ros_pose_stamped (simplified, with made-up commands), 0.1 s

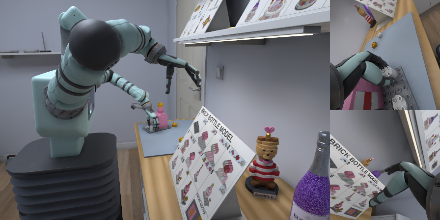R 413 -265 383, 16 -27 -95, 93 -27 24, 81, tips 13 -10 103, 18 89 104, 3 89 105. L 386 289 41, 0 0 -100, -59 81 0, 28, tips 13 -17 105, 18 -58 106, 4 -58 105. Base. Camera 228 -883 504, 19 94 -29, 98 -20 -2
right_pose: {position: {x: 0.4126, y: -0.2645, z: 0.3834}, orientation: {x: 0.797, y: 0.583, z: -0.016, w: 0.160}}
right_gripper: {position: 0.0806}
right_thumb: {thumb_x: 0.0127, thumb_y: -0.0103, thumb_z: 0.1033}
right_index: {index_x: 0.0178, index_y: 0.0890, index_z: 0.1043}
right_middle: {middle_x: 0.0034, middle_y: 0.0895, middle_z: 0.1053}
left_pose: {position: {x: 0.3865, y: 0.2885, z: 0.0410}, orientation: {x: -0.309, y: 0.951, z: -0.001, w: 0.000}}
left_gripper: {position: 0.0279}
left_thumb: {thumb_x: 0.0130, thumb_y: -0.0175, thumb_z: 0.1051}
left_index: {index_x: 0.0181, index_y: -0.0583, index_z: 0.1058}
left_middle: {middle_x: 0.0039, middle_y: -0.0577, middle_z: 0.1053}
base: {forward: 0.0000, left: 0.0000, turn_left: 0.000}

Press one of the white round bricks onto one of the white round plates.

right_pose: {position: {x: 0.4127, y: -0.2645, z: 0.3833}, orientation: {x: 0.797, y: 0.583, z: -0.016, w: 0.160}}
right_thumb: {thumb_x: 0.0126, thumb_y: -0.0102, thumb_z: 0.1033}
left_pose: {position: {x: 0.3876, y: 0.2889, z: 0.0415}, orientation: {x: -0.309, y: 0.951, z: -0.001, w: 0.001}}
left_gripper: {position: 0.0257}
left_thumb: {thumb_x: 0.0130, thumb_y: -0.0185, thumb_z: 0.1051}
left_index: {index_x: 0.0180, index_y: -0.0568, index_z: 0.1056}
left_middle: {middle_x: 0.0040, middle_y: -0.0569, middle_z: 0.1051}
